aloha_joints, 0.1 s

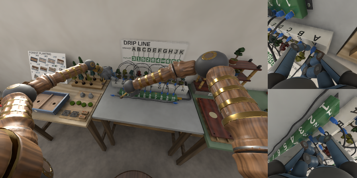R joints 3 101 -122 96 49 -64 111, 784 123 64, 69 2 -72, 72 2 69, 0, tips 0 32 124, 11 3 175, 0 -27 67, -17 0 178. L joints 57 81 -94 81 103 -44 -31, 887 316 96, 49 -50 -72, -51 51 -70, 0, tips 0 -33 126, 22 0 178, 0 27 67, -22 -1 178. Torso joints 230. Base. Camera 119 17 700, 72 12 -68, 16 -99 0
[0.994, 1.407, -1.649, 1.407, 1.792, -0.763, -0.540, 0.00, 0.000, -0.033, 0.126, 0.022, 0.000, 0.178, 0.000, 0.027, 0.067, -0.022, -0.001, 0.178, 0.061, 1.759, -2.134, 1.677, 0.847, -1.115, 1.941, 0.00, 0.000, 0.032, 0.124, 0.011, 0.003, 0.175, 0.000, -0.027, 0.067, -0.017, 0.000, 0.178, 0.230, 0.000, 0.000, 0.000]

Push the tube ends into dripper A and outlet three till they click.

[0.995, 1.407, -1.649, 1.410, 1.791, -0.762, -0.538, 0.00, 0.000, -0.034, 0.121, 0.023, 0.000, 0.178, 0.001, -0.008, 0.026, -0.023, -0.001, 0.178, 0.061, 1.756, -2.136, 1.674, 0.849, -1.115, 1.940, 0.00, 0.000, 0.034, 0.121, 0.017, -0.004, 0.175, 0.001, 0.008, 0.026, -0.023, -0.001, 0.178, 0.230, 0.000, 0.000, 0.000]
